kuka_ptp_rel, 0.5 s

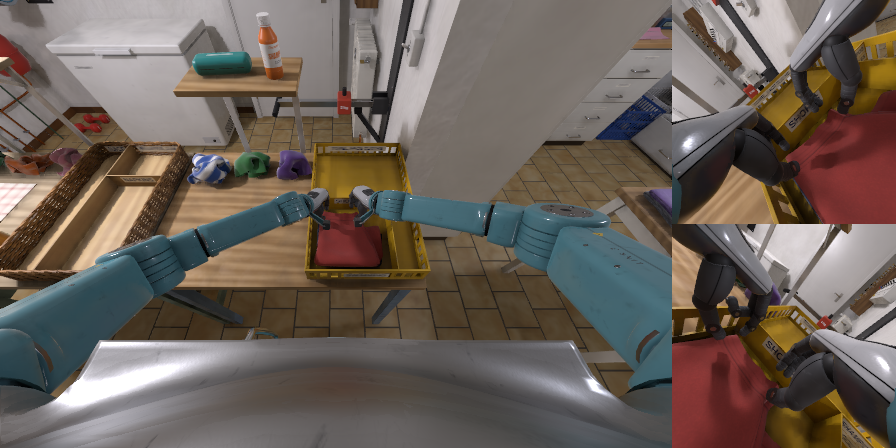R joints 59 25 -93 77 18 -35 73, 542 -65 63, 10 16 -98, 95 29 14, 29, tips 15 25 124, 21 69 126, 4 69 125. L joints 46 20 -72 77 14 -43 58, 534 38 63, 10 -16 -98, -95 26 -14, 10, tips 15 -30 123, 16 -66 124, 7 -43 73. Torso joints 418. Base. Head 0 57. Camera 105 0 661, 54 0 -84, 0 -100 0

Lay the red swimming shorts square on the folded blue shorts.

R: PTP_REL {A1 8.18, A2 9.15, A3 -3.09, A4 16.79, A5 9.68, A6 -6.06, A7 -4.00}
R: GRIP(30.0)
L: PTP_REL {A1 6.03, A2 7.03, A3 -2.03, A4 14.36, A5 10.82, A6 -8.40, A7 -4.14}
L: GRIP(16.0)
L: SET_thumb({thumb_x -0.7, thumb_y 10.0, thumb_z 2.2})
L: SET_index({index_x -1.7, index_y -7.2, index_z 2.1})
L: SET_middle({middle_x 0.0, middle_y 0.0, middle_z 2.8})
